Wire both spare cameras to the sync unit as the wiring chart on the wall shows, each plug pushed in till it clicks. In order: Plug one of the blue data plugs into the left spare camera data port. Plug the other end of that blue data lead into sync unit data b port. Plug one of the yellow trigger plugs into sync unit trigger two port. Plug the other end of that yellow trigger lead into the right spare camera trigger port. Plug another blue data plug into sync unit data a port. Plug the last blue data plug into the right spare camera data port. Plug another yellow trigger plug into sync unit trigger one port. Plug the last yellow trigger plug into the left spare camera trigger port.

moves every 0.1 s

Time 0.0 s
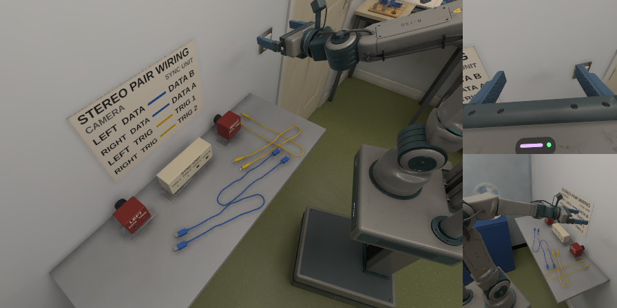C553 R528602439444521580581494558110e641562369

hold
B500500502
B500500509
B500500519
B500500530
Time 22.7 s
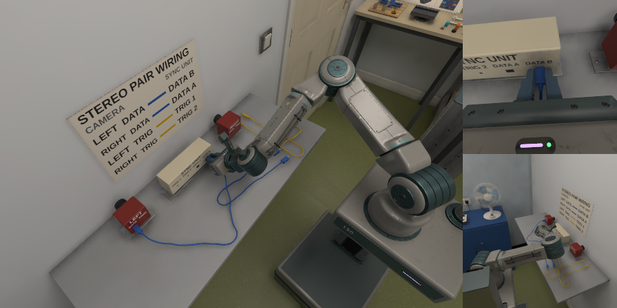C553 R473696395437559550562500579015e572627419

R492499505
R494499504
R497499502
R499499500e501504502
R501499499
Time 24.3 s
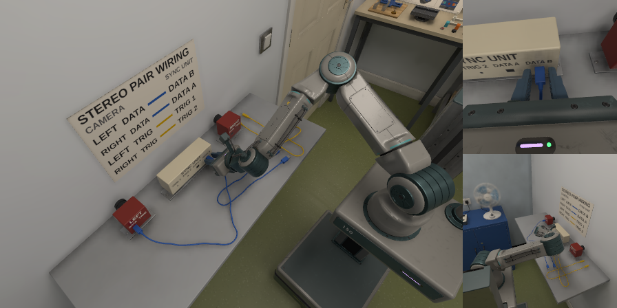C553 R473695395436558550562500579026e571622416

R505484498500493500500
R510475500500488499500
R516471501499484498500e542473507
R521475504499482498500e550476509
R526483507500481498500e553481508
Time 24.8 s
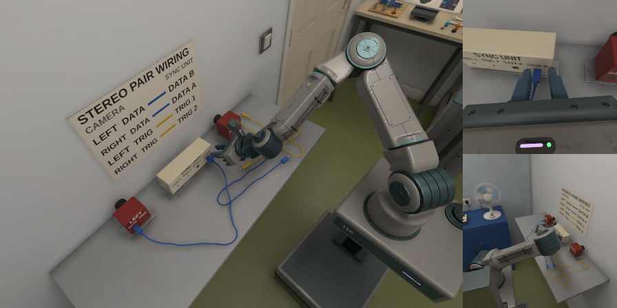C553 R480684395427559534542499591026e589609417

R528492510500481498500e555491511
R529499512500481499500e553498511
R530505514500481499500e549497506
R530511514500481498500e542494500
R529515514499481498500
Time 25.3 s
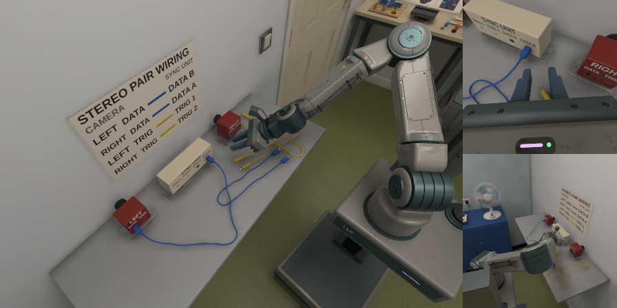C553 R495683401422562510511498599026e616605420

R527518514499481498500
R524520513500481498500
R519521510500481498500
R514519507500482498500
R509516504500484498500e481493495
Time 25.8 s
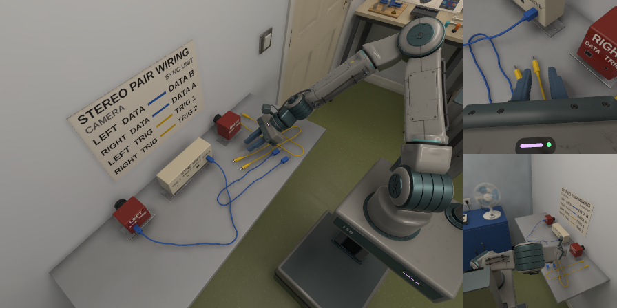C553 R509695407426565479472499596026e619600416

R504512502500487498500e480495496
R501508500500491499500e482497497
R500505500500494499500
hold
hold
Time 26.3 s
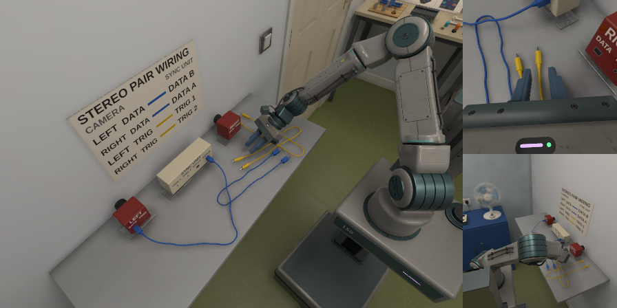C553 R510699408432566468457500590026e611598415

hold
R493502496
R485505491
R480509489
R479512489
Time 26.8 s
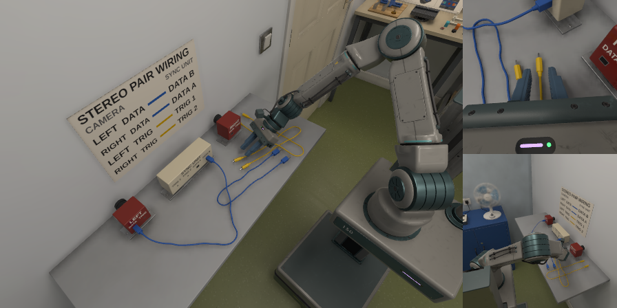C553 R504701405432566468457500590026e607601417

R484513491
R490512494
R495509497
R498506499
R499503500500499500500
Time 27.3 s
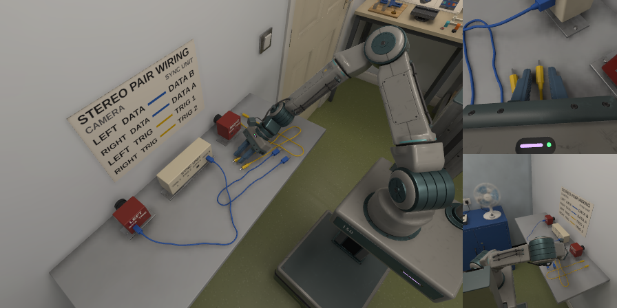C553 R499707402432566468457500590026e602607420

hold
hold
R500500500500501500474
hold
hold
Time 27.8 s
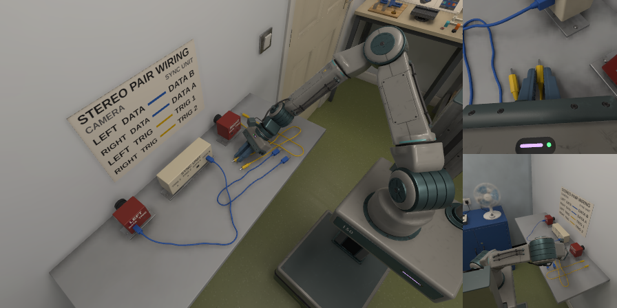C553 R499707402432566468457500590012e602607420

hold
hold
hold
R500492499500504500500
R498483497500508500500
R494476492500513500500
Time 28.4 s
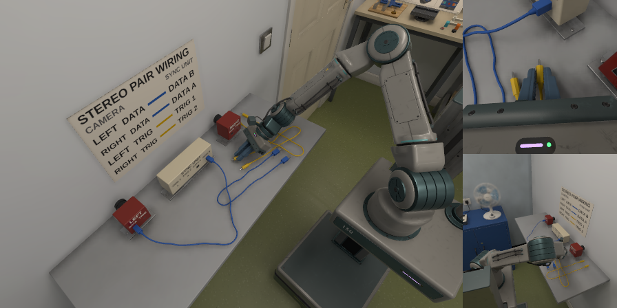C553 R498703402430566472463500593012e604605419

R489474487500517500500
R485476482500519500500
R481480478500519500500e498518511
R477484474500519501500e483521509
R475488471500519501500e468519504
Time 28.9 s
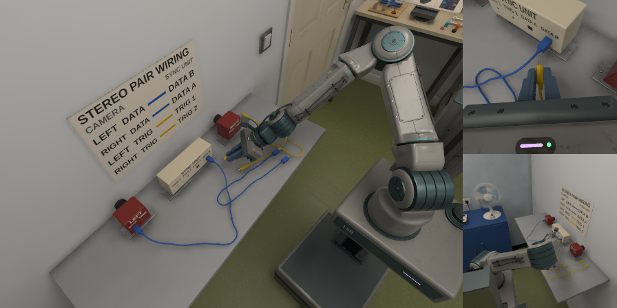C553 R489692391425566497496500600012e604609422

R473492470500519500500e455515497
R472496471500519500500e446511488
R472501473501520500500e442509481
R473503474501520500500e442509475
R474506478500519500500e446510472
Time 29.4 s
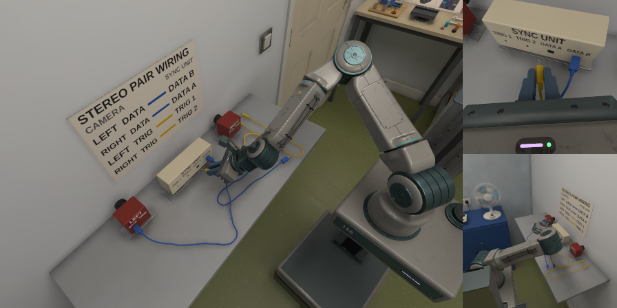C553 R473690377429566524532500595012e575616415

R476508483500519500500e451511472
R482509489501517500500e460511475
R487509494501514500500e471510480
R491507498500510500500e481508486
R494505500500508500500e488506491
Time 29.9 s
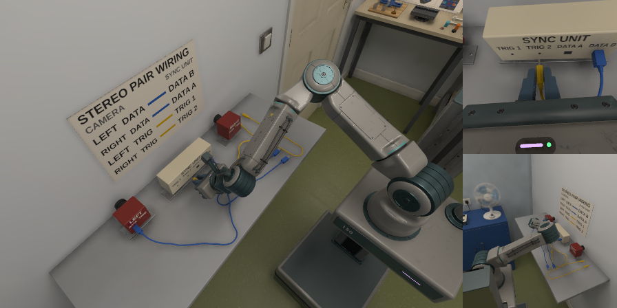C553 R464694371438566544558500582012e556621404

R497504501500505500500
R499502501500503500500
R499500501
hold
R500500500
